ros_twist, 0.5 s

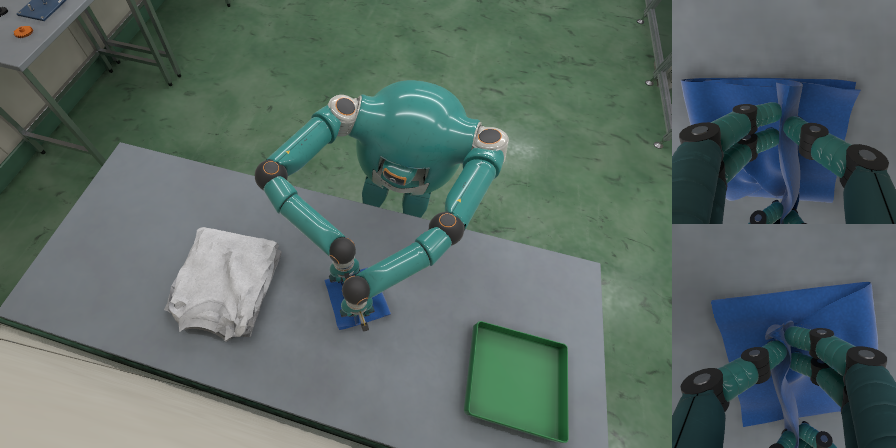R 518 -87 58, -4 6 -100, -51 86 7, 0, tips 0 -7 143, 12 8 145, -12 10 145. L 612 -23 56, -4 6 -100, 51 -86 -8, 1, tips 0 8 144, 12 -9 145, -12 -10 145. Base. Camera 930 -6 1218, -45 -13 -88, -29 96 1

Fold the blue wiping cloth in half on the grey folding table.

right_twist: {linear: {x: 0.007, y: -0.010, z: -0.019}, angular: {x: 0.00, y: 0.00, z: 0.00}}
right_gripper: {position: 0.000}
right_thumb: {thumb_x: 0.000, thumb_y: 0.000, thumb_z: 0.000}
right_index: {index_x: 0.000, index_y: 0.000, index_z: 0.000}
right_middle: {middle_x: 0.000, middle_y: 0.000, middle_z: 0.000}
left_twist: {linear: {x: 0.007, y: -0.010, z: -0.019}, angular: {x: 0.00, y: 0.00, z: 0.00}}
left_gripper: {position: 0.000}
left_thumb: {thumb_x: 0.000, thumb_y: 0.000, thumb_z: 0.000}
left_index: {index_x: 0.000, index_y: 0.000, index_z: 0.000}
left_middle: {middle_x: 0.000, middle_y: 0.000, middle_z: 0.000}
cmd_vel: {linear: {x: 0.000, y: 0.000}, angular: {z: 0.000}}
